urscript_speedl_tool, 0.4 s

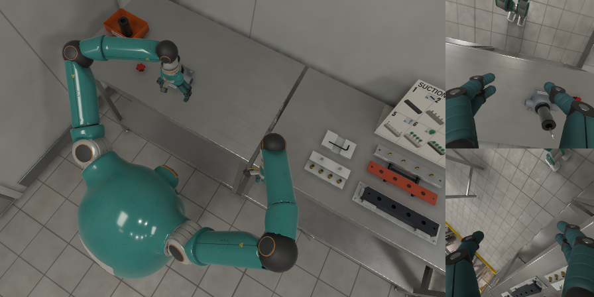R 188 939 217, 4 91 -41, -11 41 90, 122, tips 0 -70 145, 12 69 146, -12 69 146. L -155 940 629, -1 100 -1, -93 0 37, 81, tips 0 50 145, 12 -49 147, -12 -48 146. Base. Camera 2088, 4 92 38, 100 -4 0

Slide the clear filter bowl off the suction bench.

speedl(in_tool([0.000, 0.000, 0.000, 0.00, 0.00, 0.00]), a=5) # right
rq_move(8) # right
set_thumb([0.000, 0.000, 0.000]) # right
set_index([0.000, 0.000, 0.000]) # right
set_middle([0.000, 0.000, 0.000]) # right
speedl(in_tool([0.000, 0.000, 0.000, 0.00, 0.00, 0.00]), a=5) # left
rq_move(90) # left
set_thumb([0.000, 0.000, 0.000]) # left
set_index([0.000, 0.000, 0.000]) # left
set_middle([0.000, 0.000, 0.000]) # left
set_base([-0.013, -0.179, 0.078])
